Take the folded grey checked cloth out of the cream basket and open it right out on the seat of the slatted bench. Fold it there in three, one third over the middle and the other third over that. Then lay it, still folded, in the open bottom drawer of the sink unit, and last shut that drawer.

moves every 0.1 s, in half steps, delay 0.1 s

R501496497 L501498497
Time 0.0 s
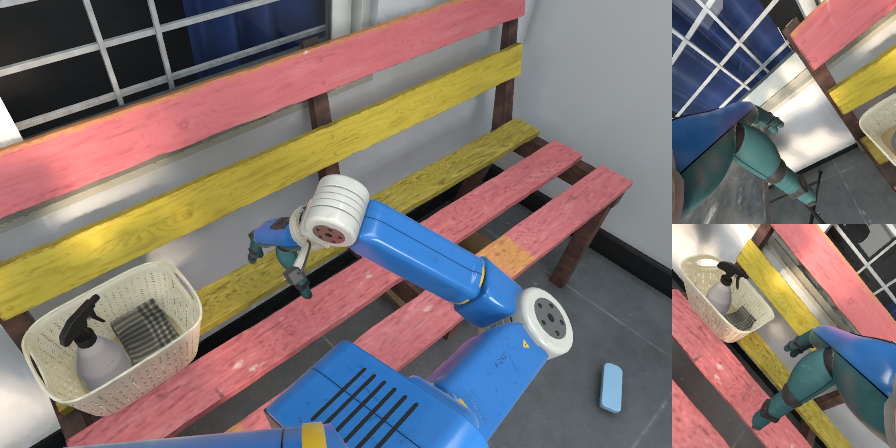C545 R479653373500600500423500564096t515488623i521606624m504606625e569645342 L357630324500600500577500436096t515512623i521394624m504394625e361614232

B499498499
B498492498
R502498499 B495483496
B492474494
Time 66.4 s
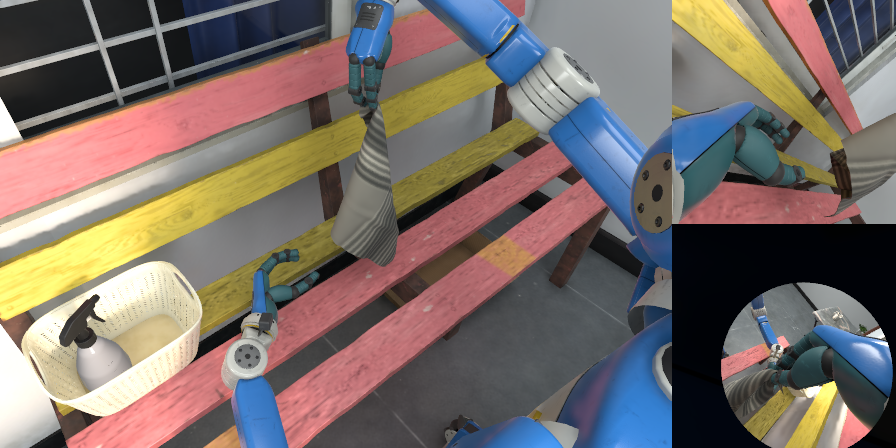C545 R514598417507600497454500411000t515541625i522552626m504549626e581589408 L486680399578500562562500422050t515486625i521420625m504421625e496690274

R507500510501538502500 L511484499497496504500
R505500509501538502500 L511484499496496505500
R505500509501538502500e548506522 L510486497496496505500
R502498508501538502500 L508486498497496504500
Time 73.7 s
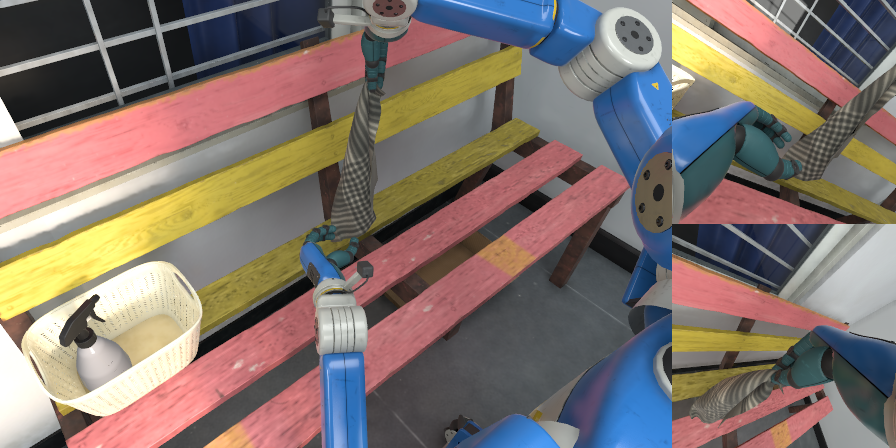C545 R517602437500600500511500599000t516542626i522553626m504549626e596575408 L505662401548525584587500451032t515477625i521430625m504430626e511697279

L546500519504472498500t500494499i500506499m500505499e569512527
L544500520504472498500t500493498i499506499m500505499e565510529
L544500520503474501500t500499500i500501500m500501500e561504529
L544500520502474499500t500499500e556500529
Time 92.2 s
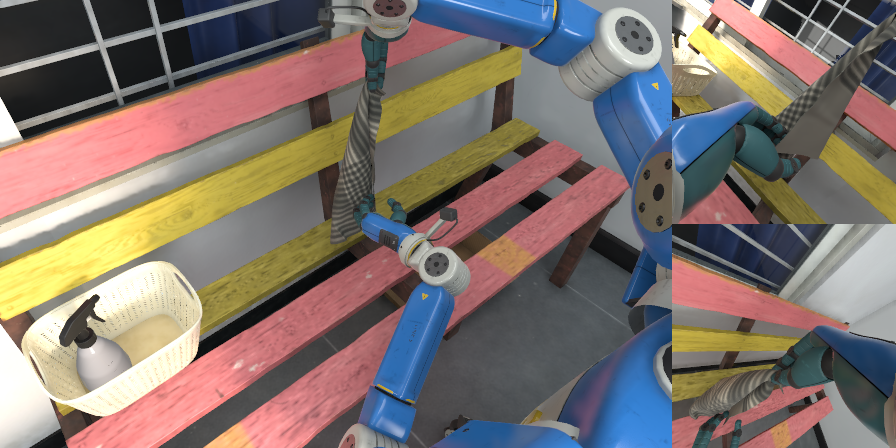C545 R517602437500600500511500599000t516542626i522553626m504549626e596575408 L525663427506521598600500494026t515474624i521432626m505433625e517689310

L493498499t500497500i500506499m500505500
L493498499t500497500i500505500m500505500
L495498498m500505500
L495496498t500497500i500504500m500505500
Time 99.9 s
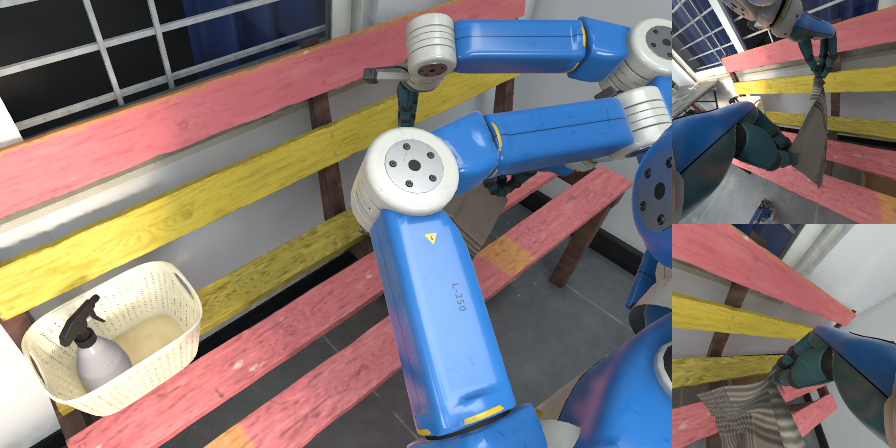C545 R534626443501600500511500599000t516542626i522553626m504549626e615581416 L569626399504594534599499489000t514465626i520452625m504453626e518582345

hold
hold
hold
hold
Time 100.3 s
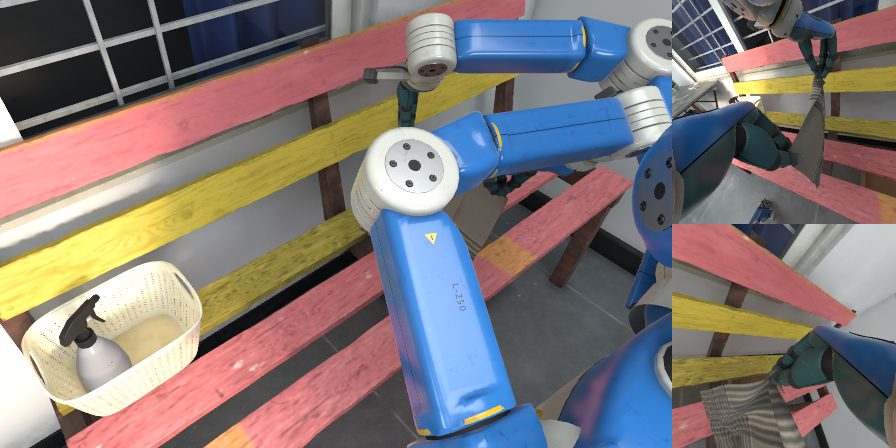C545 R534626443501600500511500599000t516542626i522553626m504549626e615581416 L569626399504594534599499489000t514465626i520452625m504453626e518582345

hold
hold
hold
hold
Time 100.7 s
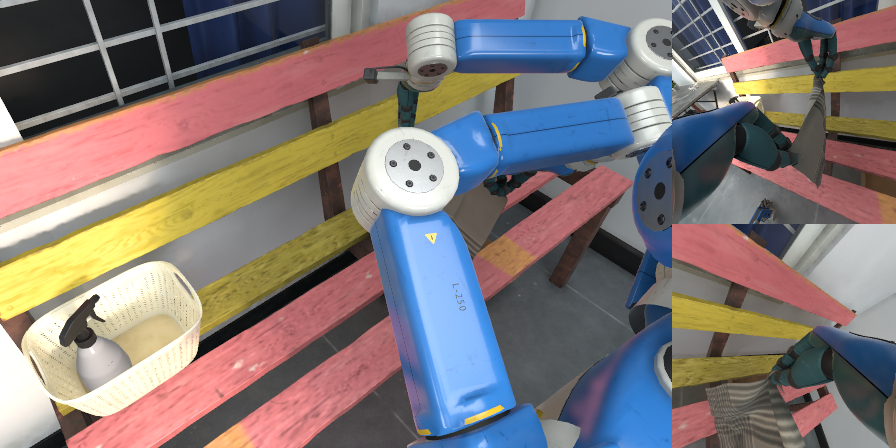C545 R534626443501600500511500599000t516542626i522553626m504549626e615581416 L569626399504594534599499489000t514465626i520452625m504453626e518582345

hold
hold
hold
hold
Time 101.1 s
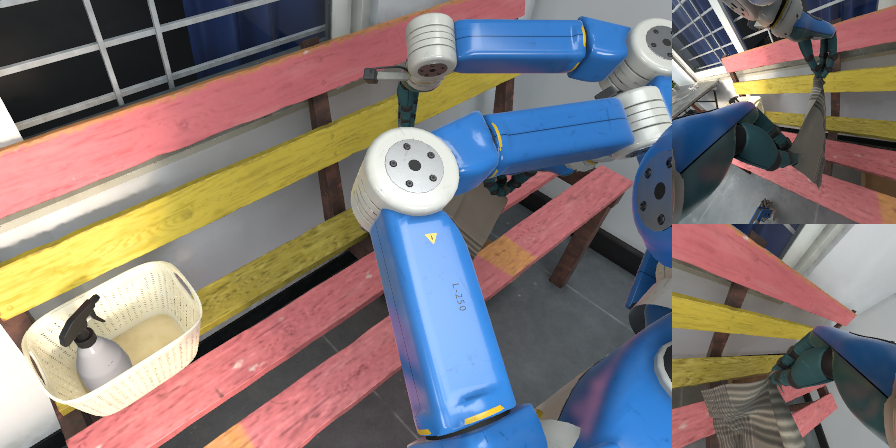C545 R534626443501600500511500599000t516542626i522553626m504549626e615581416 L569626399504594534599499489000t514465626i520452625m504453626e518582345

hold
hold
hold
hold
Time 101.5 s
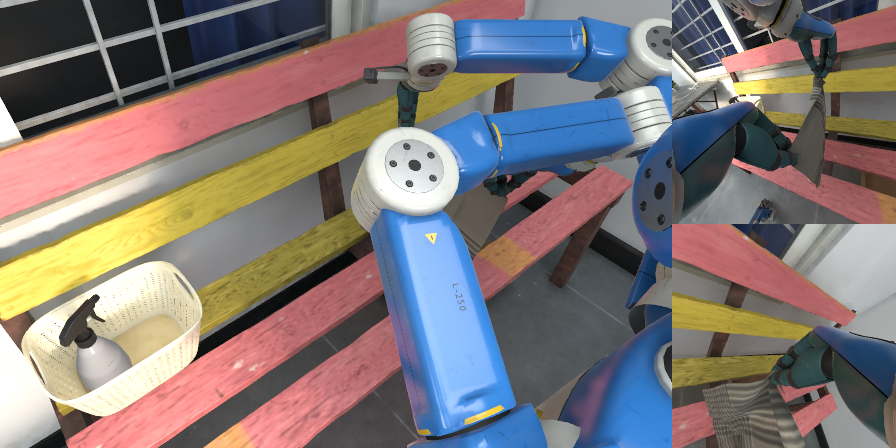C545 R534626443501600500511500599000t516542626i522553626m504549626e615581416 L569626399504594534599499489000t514465626i520452625m504453626e518582345

hold
hold
hold
hold
hold
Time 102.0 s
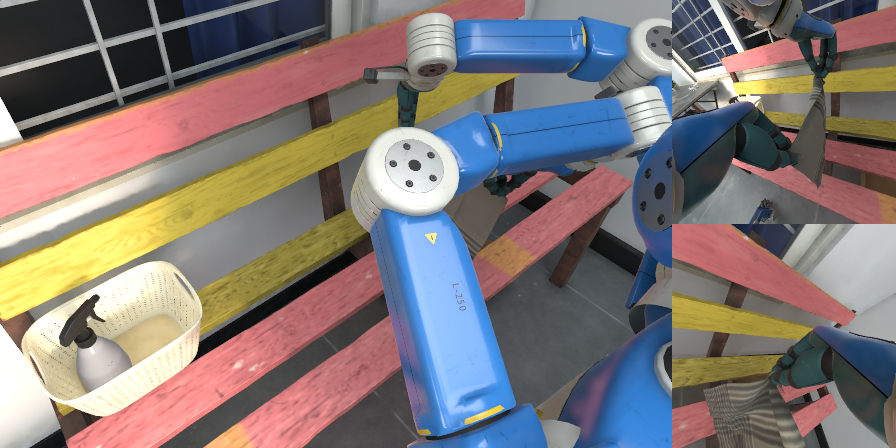C545 R534626443501600500511500599000t516542626i522553626m504549626e615581416 L569626399504594534599499489000t514465626i520452625m504453626e518582345

hold
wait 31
R504506500501506502500 L500504496
R508514503501510502500 L500512496e501494497
R512520505500512500500 L500516496498502501500e502488495
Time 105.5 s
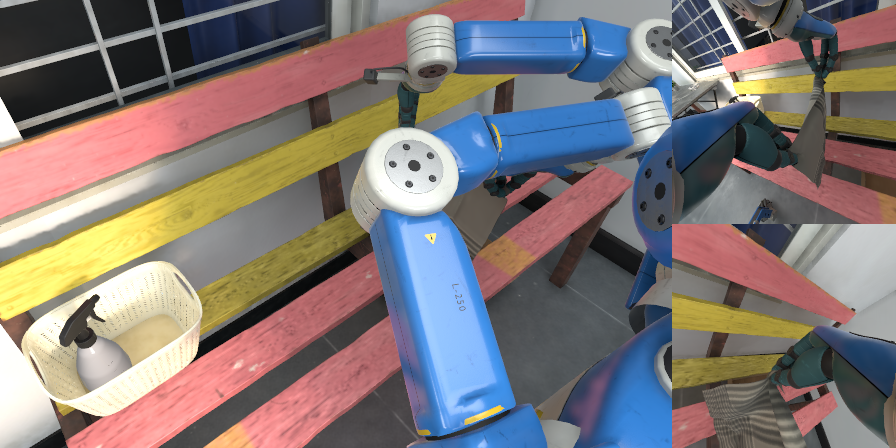C545 R535627443500600500514500599000t516542626i522553626m504549626e615581416 L569627398504594534599499489000t514464626i520452625m504453626e518582345

R512520505500512500500 L498514496e504488495
R510520506500512500500 L500508496
R510520506500512500500
R510518506500512500500
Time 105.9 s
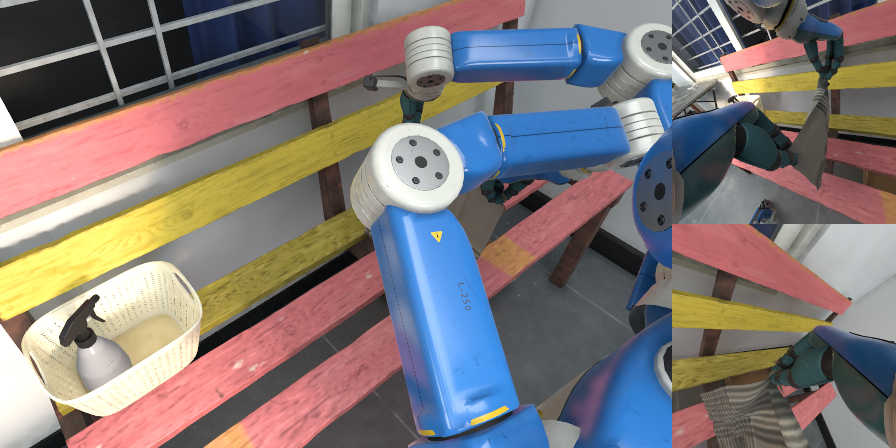C545 R537632445500600500522500598000t516542626i522553626m504549626e616583417 L569629398504594533599500488000t514464626i520452625m504453626e519580344

R510518506501512502500 Li500507497
R506510503
hold
hold
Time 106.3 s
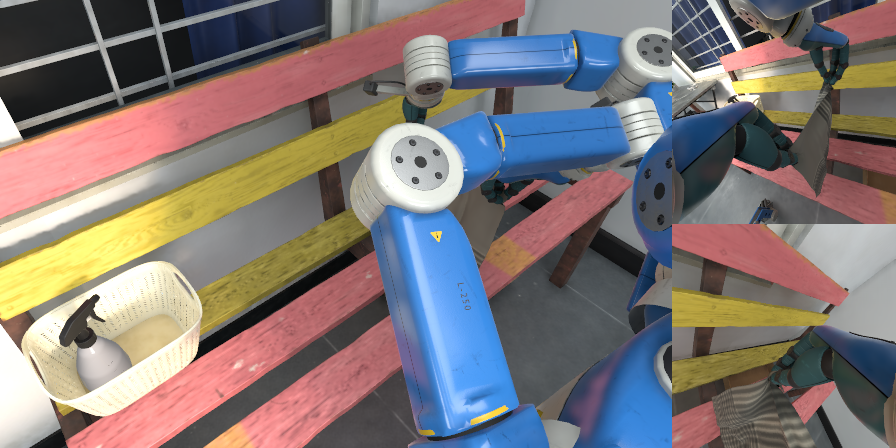C545 R539635447499600500528500596000t516542626i522553626m504549626e616585418 L569629398504594533599500488000t514464626i521453624m504453626e518580344

hold
hold
hold
hold
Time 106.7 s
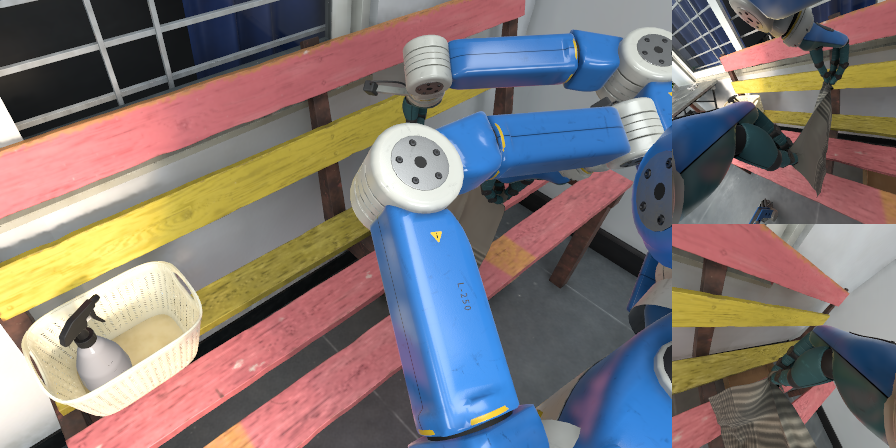C545 R539635447499600500528500596000t516542626i522553626m504549626e616585418 L569629398504594533599500488000t514464626i521453624m504453626e518580344

hold
hold
hold
hold
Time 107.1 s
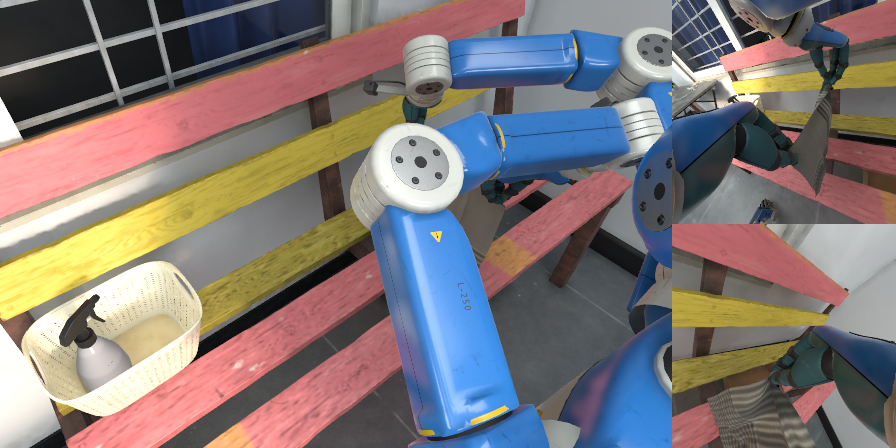C545 R539635447499600500528500596000t516542626i522553626m504549626e616585418 L569629398504594533599500488000t514464626i521453624m504453626e519580344

hold
hold
hold
hold
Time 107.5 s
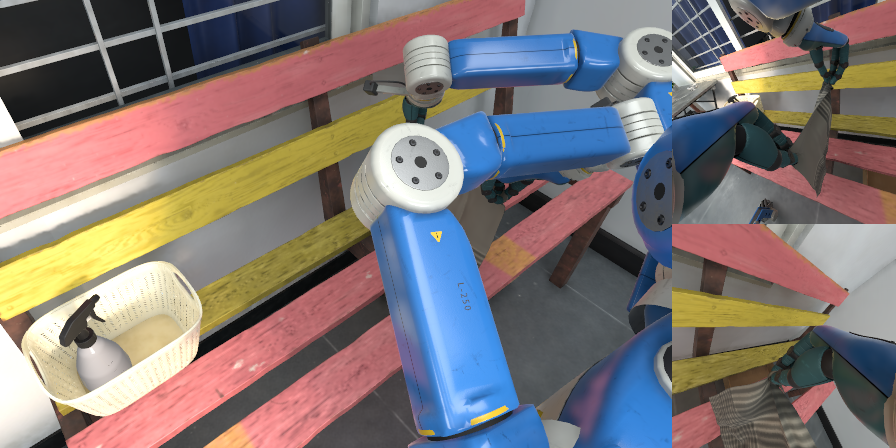C545 R539635447499600500528500596000t516542626i522553626m504549626e616585418 L569629398504594533599500488000t514464626i521453624m504453626e519580344

hold
hold
hold
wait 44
R500512496 L499510494e503492496
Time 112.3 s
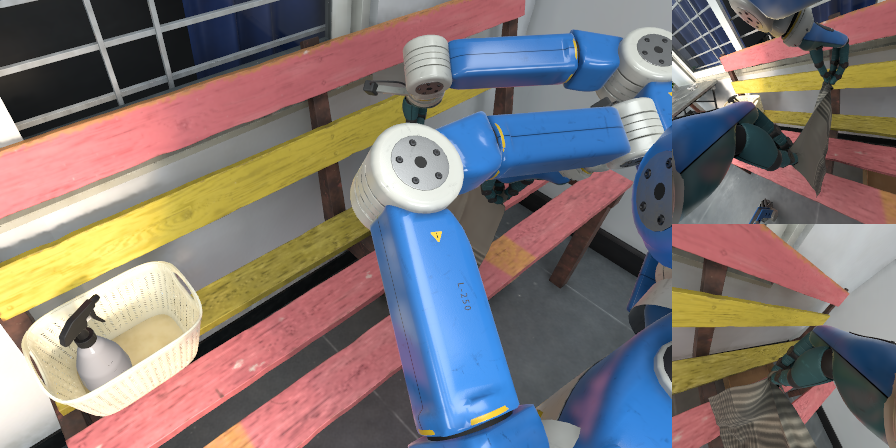C545 R539635447499600500528500596000t516542626i522553626m504549626e616585418 L569629398504594533599500488000t514464626i522453624m504453625e519580344

R502526495 L497524490501498502500e503484494
R499532494499502498500 L493530488e504480491
R496530493 L493530488e503478489
R489532488 L487530484502500499500e500476487
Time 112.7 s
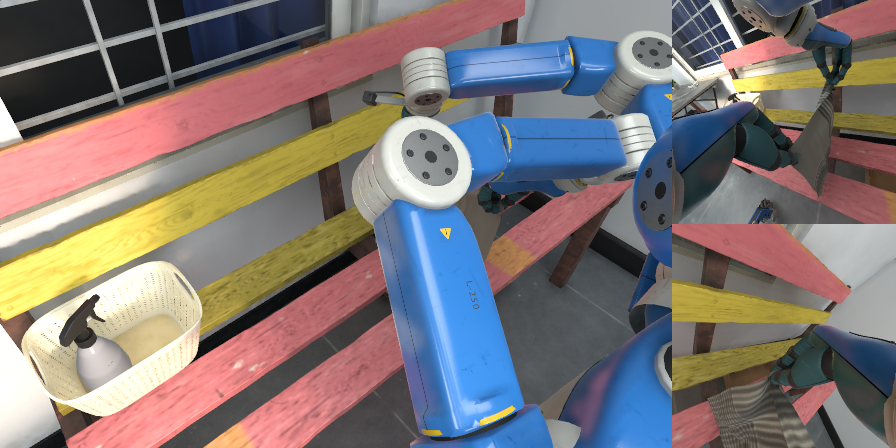C545 R539640446500600500529500596000t516542626i522553626m504549626e616587418 L569634397503594534599501489000t514464626i522453624m504453625e519578343

R482532482 L483530480e495478487
R474532475 L476530476e484490490
R467532472 L470530473e474504493
R462534470500498500500 L465532471e468510494
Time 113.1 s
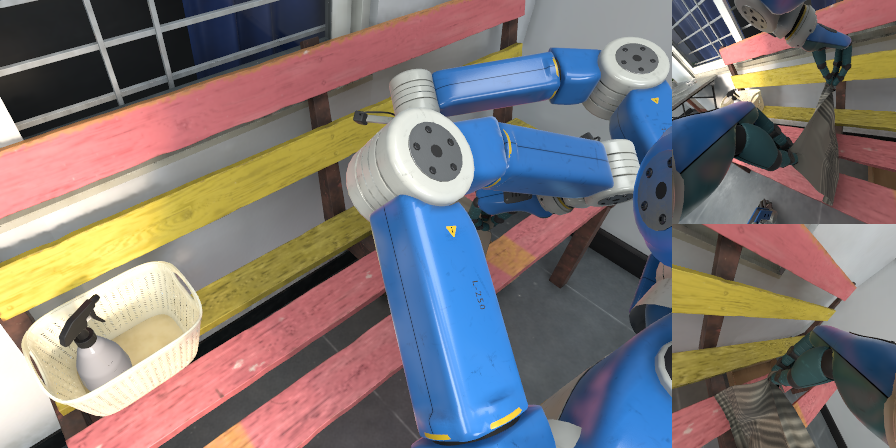C545 R535648442500600500529500596000t516542626i522553626m504549626e612589419 L565642393503594535599500489000t514464626i522453624m504453626e518574341

R458536468 L462534470
R456536464500498500500 L463536468
R456538464502496499500 L460538467
R455538465503496501500e451516492 L460540467e443560507
